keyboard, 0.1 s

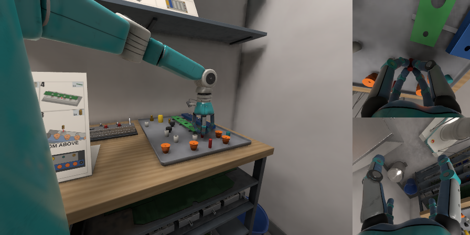R 401 71 7, 0 100 0, -64 0 77, 126, tips 0 -73 123, 72 0 123, 0 72 123, -72 0 123. L 113 203 534, 1 100 0, 11 0 99, 12, tips 0 12 123, 14 0 123, 0 -14 123, -12 0 123. Base. Head 50 15. Camera 1119, 0 26 97, 100 0 0

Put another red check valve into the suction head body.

L> r2 x12 index -1 0 0 middle 0 1 0
